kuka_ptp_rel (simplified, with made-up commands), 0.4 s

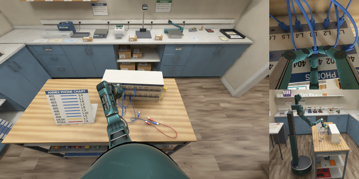R joints -23 33 76 -36 -103 -29, 650 131 168, 70 2 -71, 41 80 43, 17, tips 0 -12 153, 16 9 155, -17 10 153. Torso joints 842. Base. Head 0 50. Camera 106 0 833, 64 0 -77, 0 -100 0

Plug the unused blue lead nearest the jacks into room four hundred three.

PTP_REL {A1 0.11, A2 0.53, A3 -1.00, A4 0.08, A5 0.43, A6 0.18}
GRIP(2.0)
